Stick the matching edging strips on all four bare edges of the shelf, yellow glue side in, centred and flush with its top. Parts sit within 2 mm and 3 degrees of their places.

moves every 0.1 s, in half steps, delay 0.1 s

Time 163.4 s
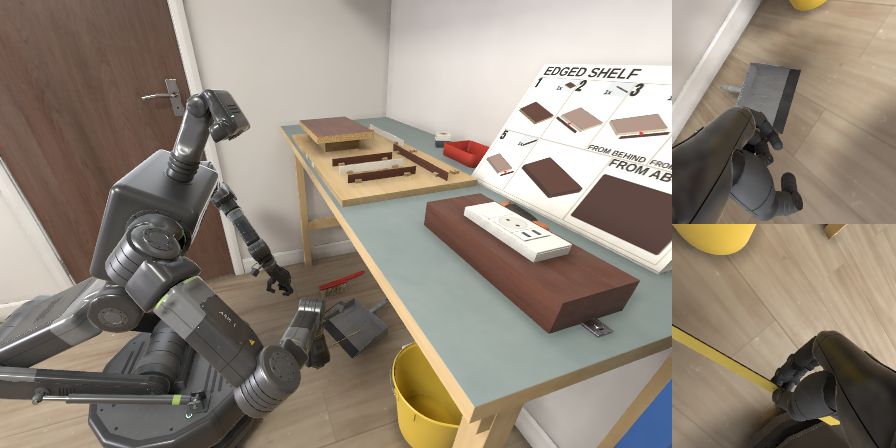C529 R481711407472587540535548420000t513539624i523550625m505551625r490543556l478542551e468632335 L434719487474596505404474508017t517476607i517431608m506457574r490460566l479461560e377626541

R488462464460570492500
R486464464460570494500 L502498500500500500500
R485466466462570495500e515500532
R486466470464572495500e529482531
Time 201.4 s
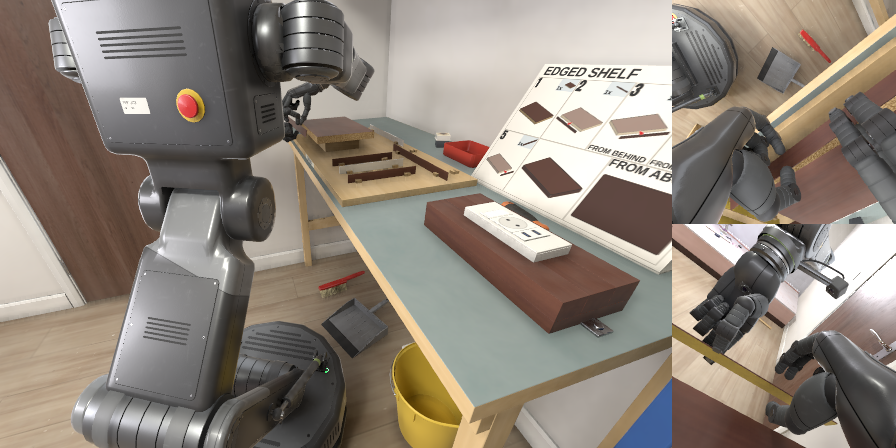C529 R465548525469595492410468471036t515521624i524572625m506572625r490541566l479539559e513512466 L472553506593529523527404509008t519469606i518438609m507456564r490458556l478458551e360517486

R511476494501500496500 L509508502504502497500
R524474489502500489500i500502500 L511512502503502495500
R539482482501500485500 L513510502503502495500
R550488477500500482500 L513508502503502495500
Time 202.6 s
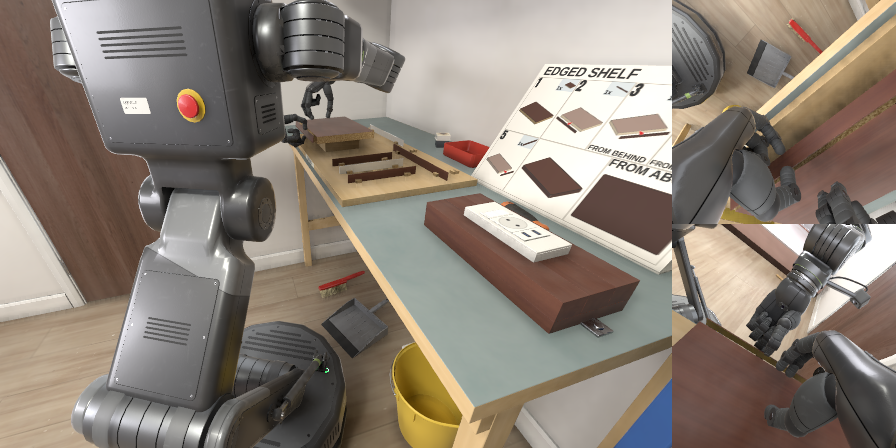C529 R489544518499600495405498470043t515518624i524576625m506576625r490541566l478539560e531508460 L477557509595522522522403505008t519469606i518438609m507456564r490458556l478458551e363521486

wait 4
R498496498
hold
hold
hold
R480502492507500486500 L503498495500502500500t499494498i502510495m500499499
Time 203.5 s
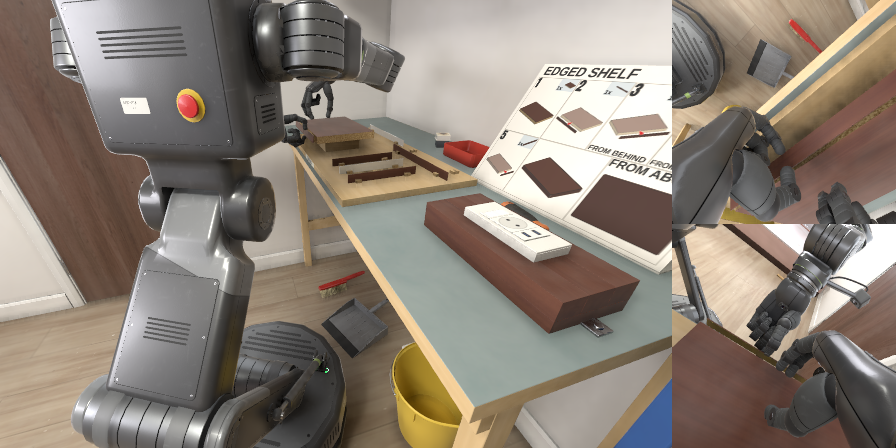C529 R489543518499600495405498470043t515518624i524576625m506576625r490541566l478539560e531508460 L477557509595522522522403505008t519469606i518438609m507456564r490458556l478458551e363521486

R462504485514500471500 L505498495
R451504481521498463500 L507498494500502500500
R452506483521498463500 L505498497498502500500
R460514486516500470500
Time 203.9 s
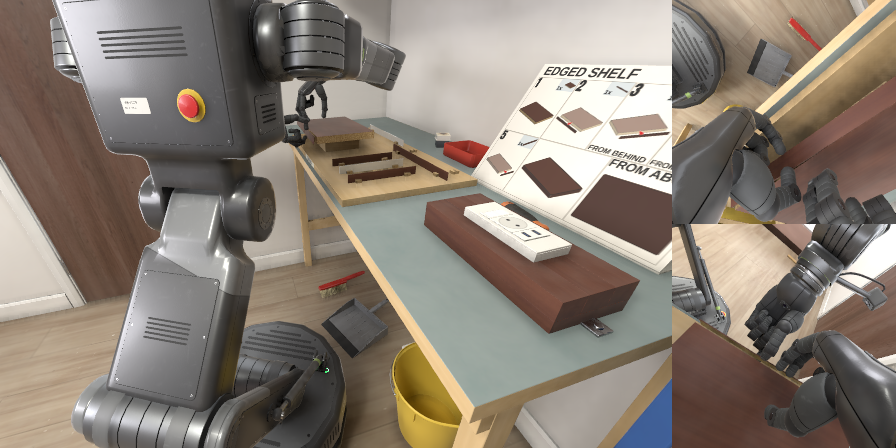C529 R483544516518598505406518470043t515518624i524576625m506576625r490541566l478539560e531506460 L479557508595522520522403505009t518470607i519438609m507455563r490458556l478458551e364521486

R474520491512500479500
R491528496506500489500 Lt499496498i500506496m500501501l501500501
R500530498 Lt499497498i500505496m500501502r500500502l501501502
R506526499 L502498498m500501503r500501503l501501503
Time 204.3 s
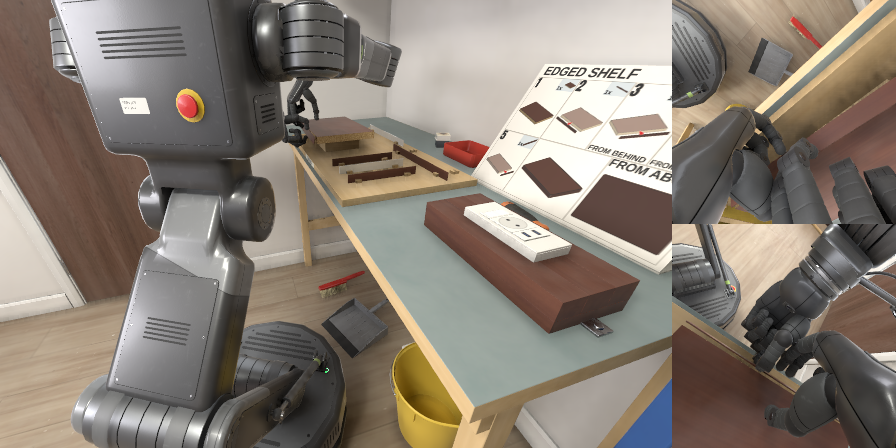C529 R479549515530595511410532472043t515518624i523576625m506576625r490541566l478539560e530507461 L479557508595523520522403506008t518470607i518438608m507455563r490458556l478458551e365521486

R508518500
Lm500500503r500501502l500501502
hold
hold
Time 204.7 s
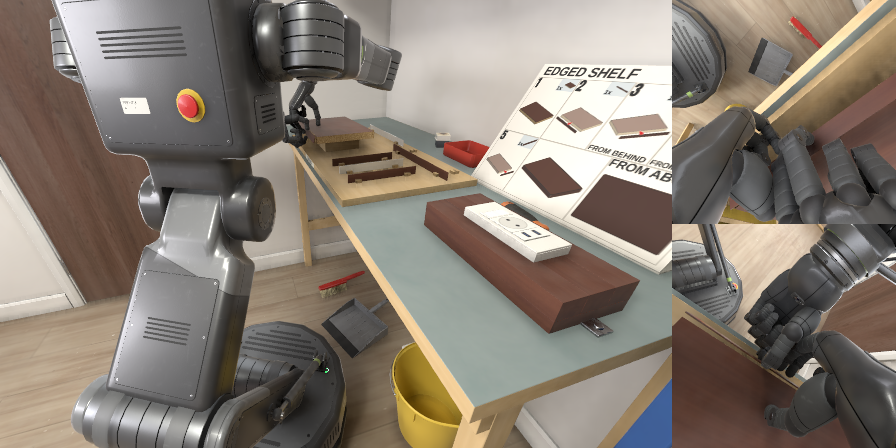C529 R480552515530595511410532471043t515518624i523576625m506576625r490541566l478539560e530508461 L479557508595523520522403506008t518470607i518438608m507456567r490459560l478460554e365521486

L500498500
L502498500
L502500502
L504500499
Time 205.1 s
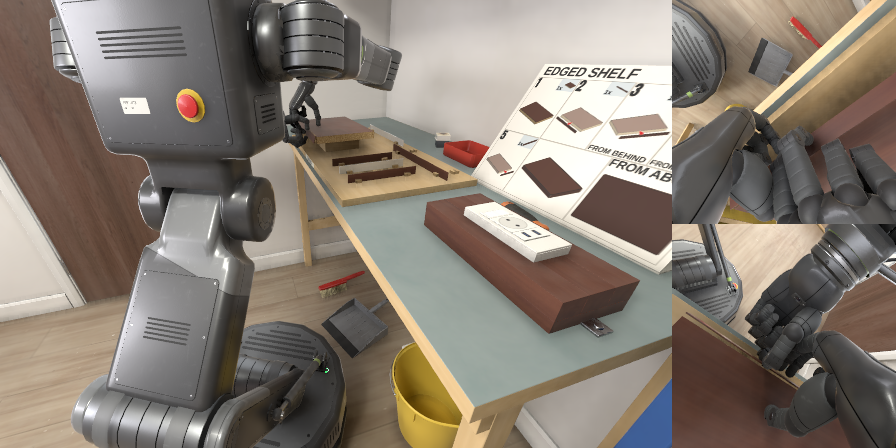C529 R480552515530595511410532471043t515518624i523576625m506576625r490541566l478539560e530508461 L479558509595523520522403506008t518470607i518438608m507456568r490459560l478460555e365521487

hold
hold
R499498496
hold
hold
R500498498
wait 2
R498494502
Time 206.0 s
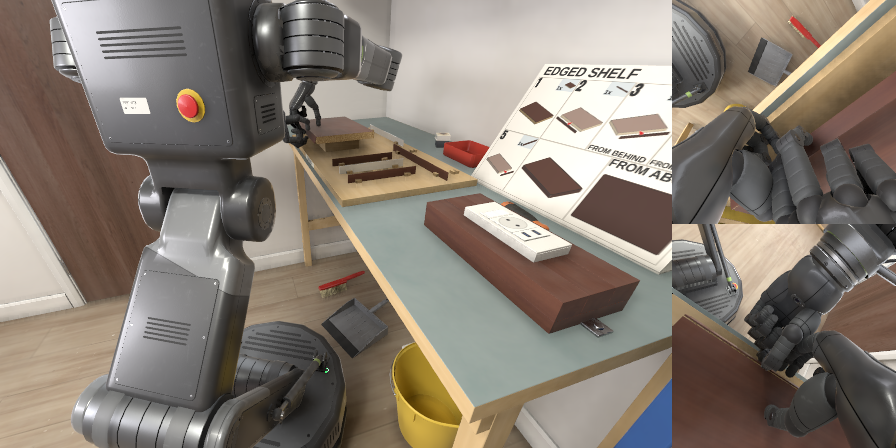C529 R480552515530595511410532471043t515518624i523576625m506576625r490541566l478539560e530508461 L479558509595523520522403506008t518470607i518438608m507456568r490459560l478460555e365521487

R497490505
R499488506
R503492504
hold
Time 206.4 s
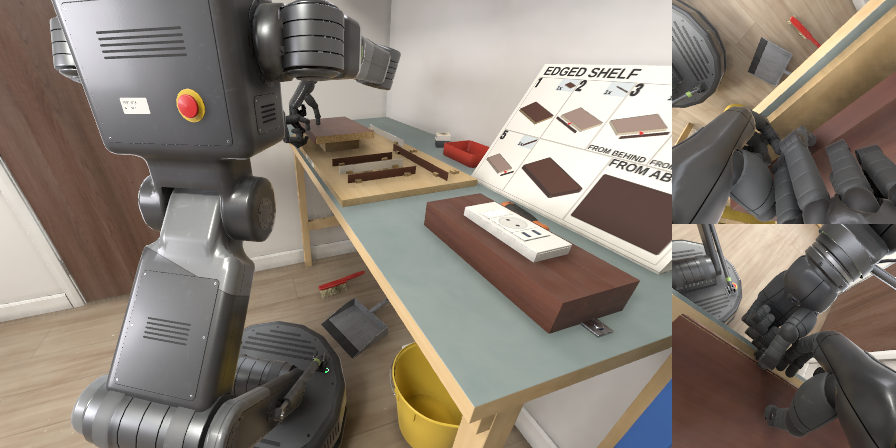C529 R480551516530595511410532471043t515518624i523576625m506576625r490541566l478539560e529507461 L479558509595523520522403506008t518470607i518438608m507456568r490459560l478460555e365521487

hold
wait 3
R502496500 L502498498
R504494501
L502498500
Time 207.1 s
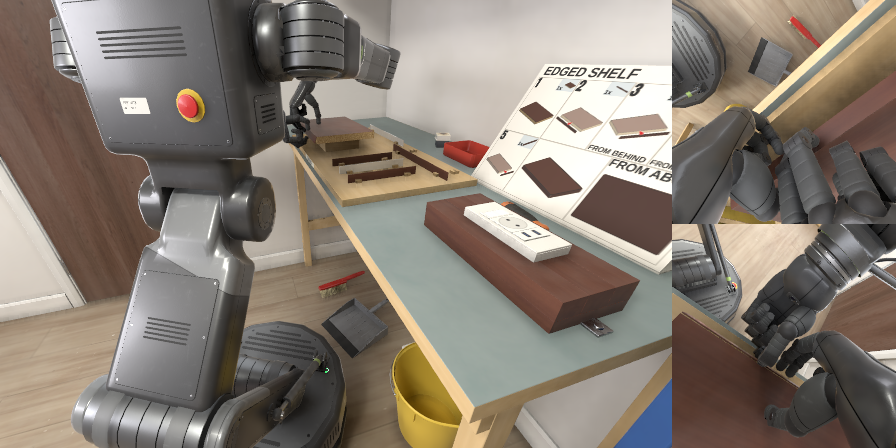C529 R480551517530595511410532471043t515518624i524576625m506576625r490541566l478539560e529507461 L480558509595523520522403506008t518470607i518438608m507456568r490459560l478460555e365521487

hold
hold
L502498498
hold
R500498498
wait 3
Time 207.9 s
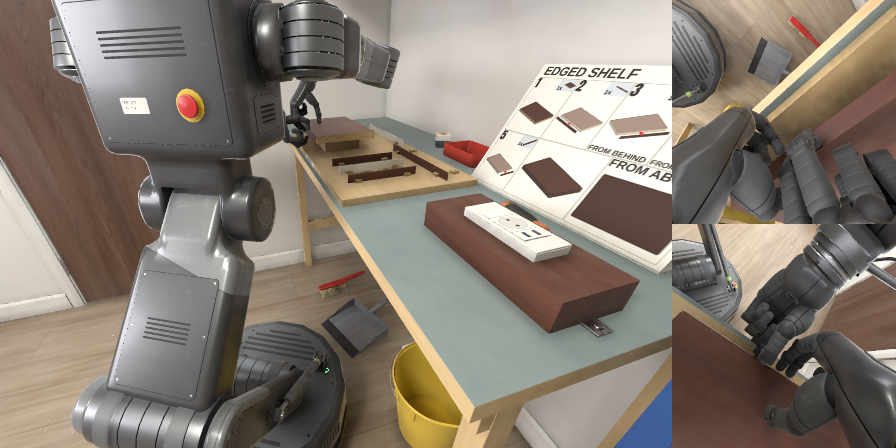C529 R480551517530595511410532471043t515518624i524576625m506576625r490541566l478539560e529507461 L480558509595523520522403506008t518470607i518438608m507456568r490459560l478460555e366521487

R502498498
R504498499
hold
R504498499 Lt499497498i501505498
hold
R504498499
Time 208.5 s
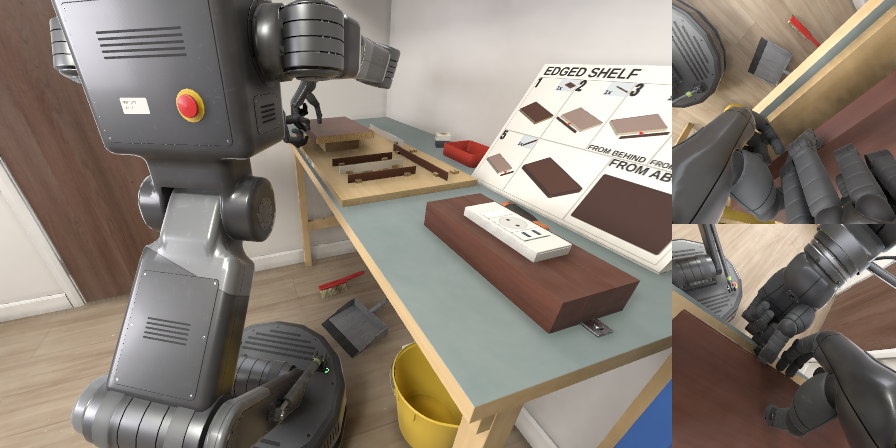C529 R481551517530595511410532471043t515518624i524576625m506576625r490541566l478539560e529507461 L480558509595523520522403506008t518470607i518438608m507456568r490459560l478460555e366521487

R504498499
hold
R504498497
Ri500499500
hold
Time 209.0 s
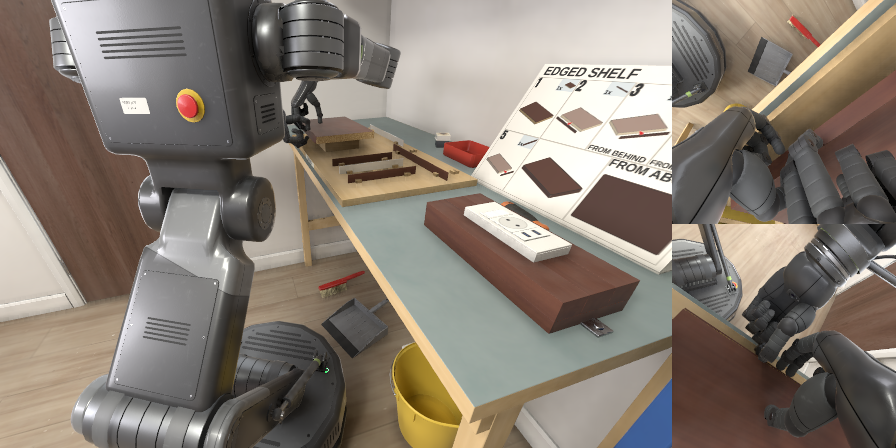C529 R481550517530595511410532471044t515518624i524577626m506577626r490541566l478539560e530507461 L480558509595523520522403506008t518470607i518438608m507456568r490459560l478460555e366521487

Ri500498500m500498500
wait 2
Ri500498500
R504498499
Ri500497500m499498500
Rm499497500
R502498498
Rm500497499
Rm500497499
hold
Rm500497499 Lt499498499i500503499
Ri500497499 Lt501500500i500501500
Lt500501500i500499500
Lt500502500i500498500
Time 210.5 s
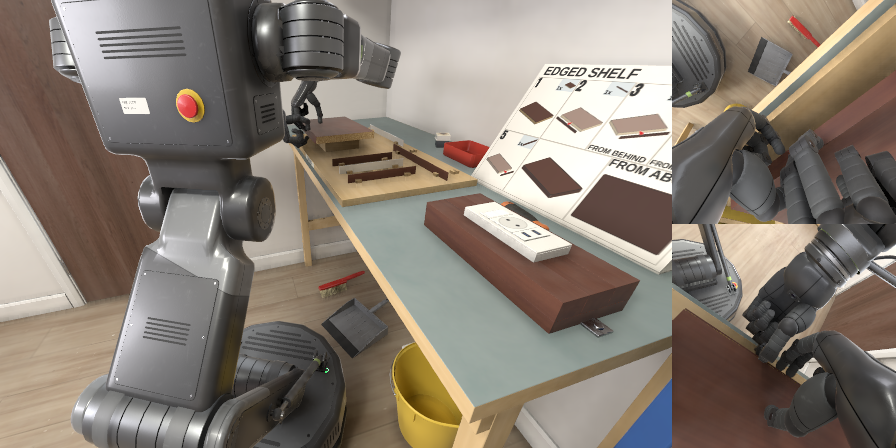C529 R481550517530595511410532471043t515518624i524576625m506576625r490541566l478539560e530507461 L480558509595523520522403506008t518470607i518438608m507456568r490459560l478460555e366521487

Ri500497500m501497499 Lt500503500i500497500
Li500497500
Lt500503500
Rm500497500 Lt500501500m500500502r500500502l500500502
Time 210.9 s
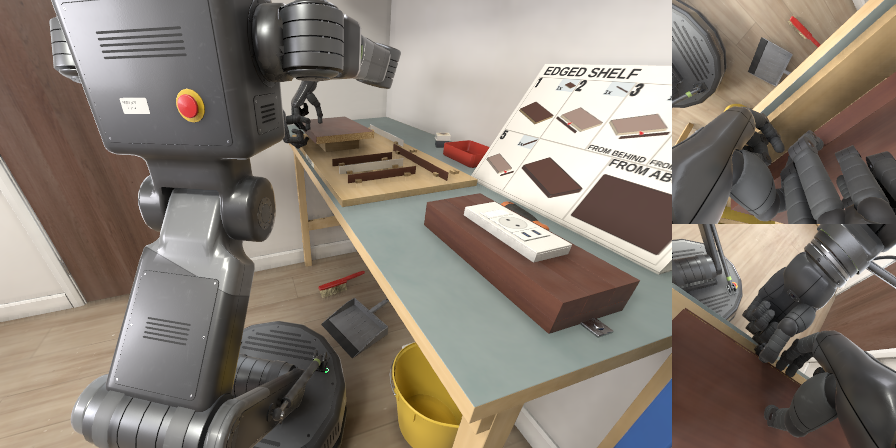C529 R481551517530595511410532471043t515518624i524576625m507576625r490541566l478539560e530507461 L480558509595523520522403506012t518472607i518434608m507456568r490459560l478460555e366521487

Lt499500500i499500500m500501504
Ri500497500 Lt499499500m500501505r500500502
Lr500500502l500500502
Rm499497499 Lm500500502r500500502
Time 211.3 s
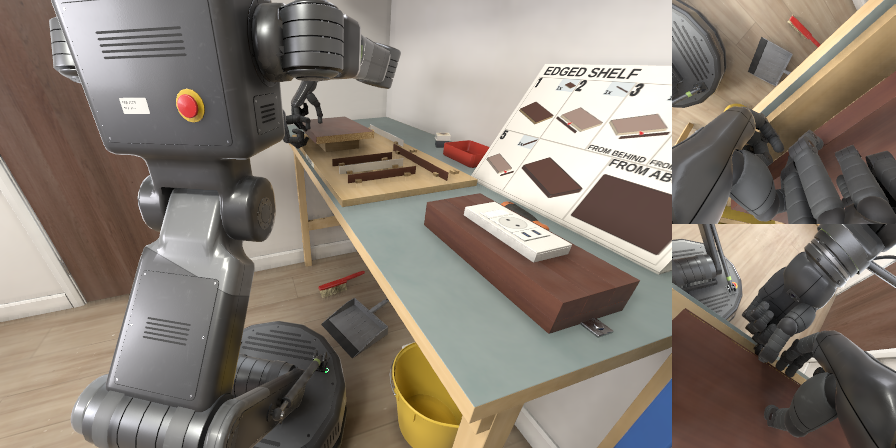C529 R481550517530595511410532471043t515518624i524576626m507576625r490541566l478539560e530507461 L480558509595523520522403506012t517473607i517434608m507457573r490459563l478460557e366521487

Lr500500502
R504498499502500498500 Lm500500501r500500502l501500501
R502498498502500491500
R500496498505500485500i499497499 Lr500501501
R500496498506500480500m500497500 Lr500501501l500501501
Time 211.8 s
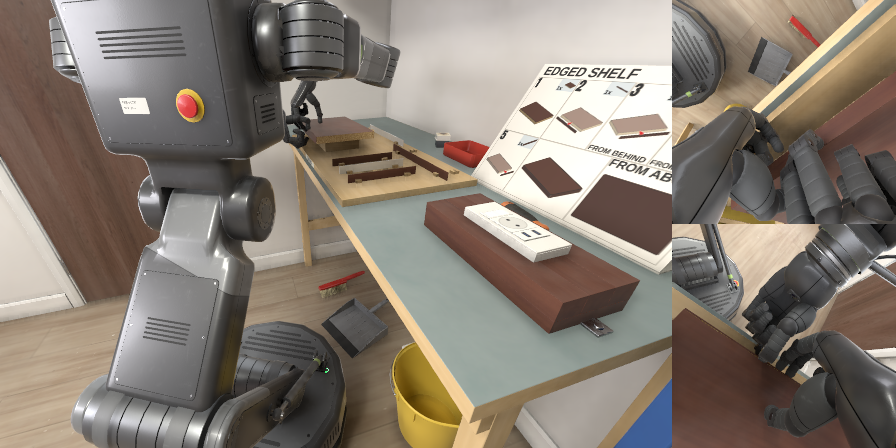C529 R481550517534593512411536472043t515518624i524576626m506576625r490541566l478539560e529506462 L480558509595523520522403506012t517472607i517434608m507457574r490459565l479460559e366521487

R500496498506500480500
R502498498505500487500
R506498499503500493500
hold
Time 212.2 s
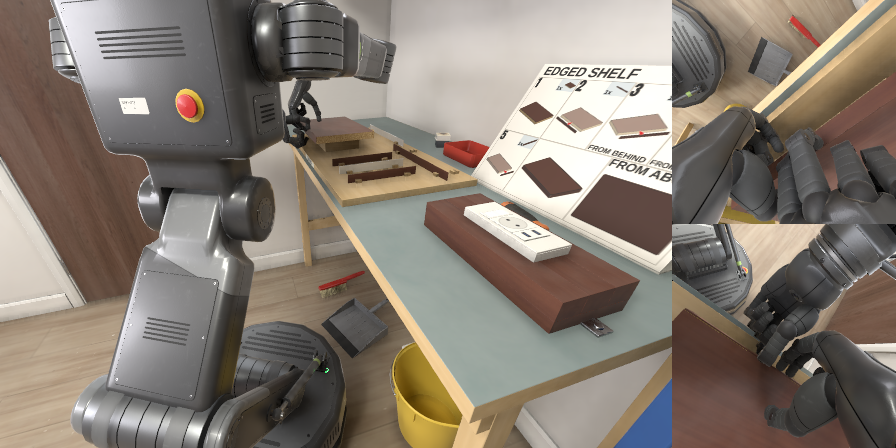C529 R480550517542589515415545473043t515518624i523576625m506576625r490541566l478539560e528504462 L480558509595523520522403506012t517472607i517434608m507457574r490460566l478461560e366521487

Ri500497500
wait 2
L497498495
R504498499m500497499 L492498491
L492492489
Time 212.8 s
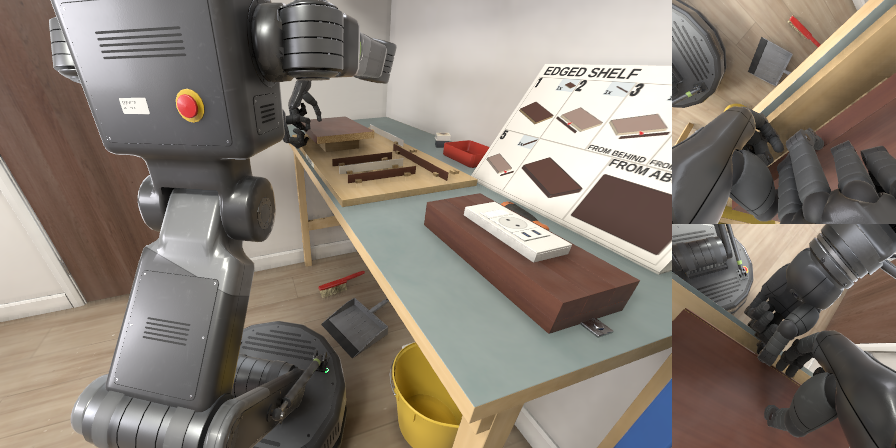C529 R481550517542589515415545473043t515518624i524576625m506576626r490541566l478539560e528504462 L480558509595523520522403506012t517472607i517434608m507457574r490460566l478461560e366521487

L496486491
L500482492
L504482491
L507486493
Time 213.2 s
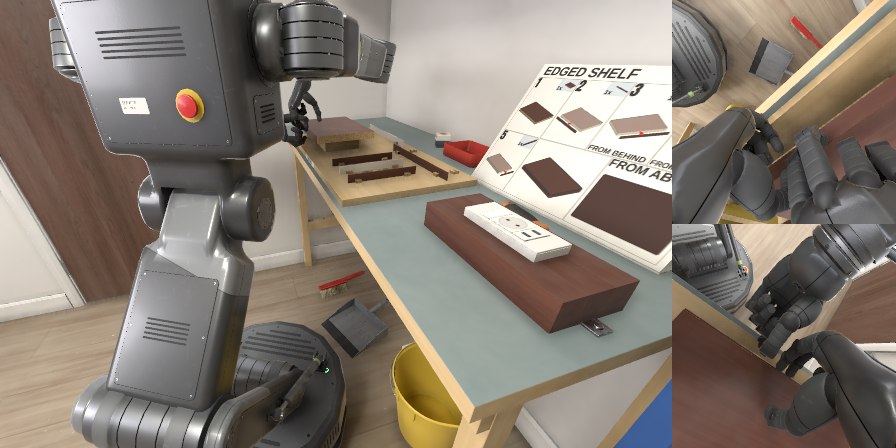C529 R481550517542589515415545473043t515518624i524575625m506576625r490541566l478539560e527504462 L478556507595523520522403506012t517472607i517434608m507457574r490460566l478461560e364520487

L507492496
hold
L504498499
hold
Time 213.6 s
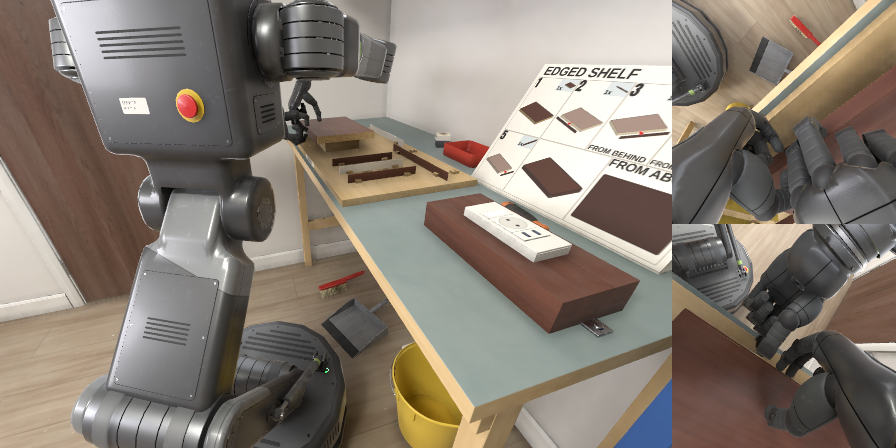C529 R481550517542589515415545473043t515518624i524575625m506576625r490541566l478539560e527504462 L479554507595523520522403506012t517472607i517434608m507457574r490460566l478461560e365520487

hold
Ri500498500
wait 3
L502498500
L504498499
hold
L504498497
hold
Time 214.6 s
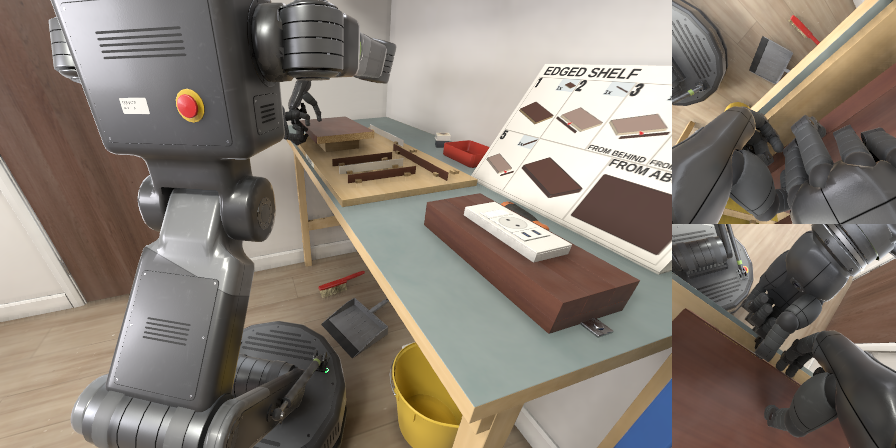C529 R481550517542589515415545473043t515518624i524576625m506576625r490541566l478539560e527504462 L480554507595523520522403506012t517472607i517434608m507457574r490460566l478461560e366520487

Rm500497500
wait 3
L504498499
hold
L504498499
hold
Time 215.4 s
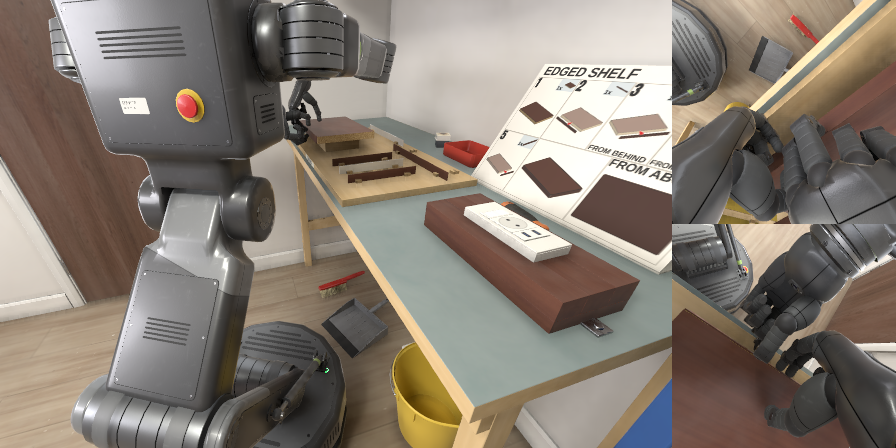C529 R481550517542589515415545473043t515518624i524576625m506576626r490541566l478539560e527504462 L480554507595523520522403506012t517472607i517434608m507457574r490460566l478461560e366520487

Rm500497499 L504498499
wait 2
L502498498
L504498499
hold
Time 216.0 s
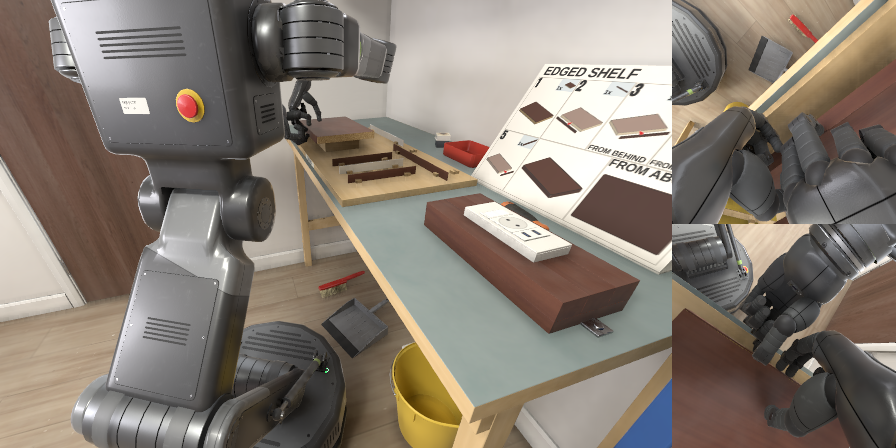C529 R481550517542589515415545473043t515518624i524576625m506576625r490541566l478539560e527504462 L481554507595523520522403506012t517472607i517434608m507457574r490460566l478461560e367520487

hold
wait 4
Rm500498499 L504498499i500499500
Li500499499
hold
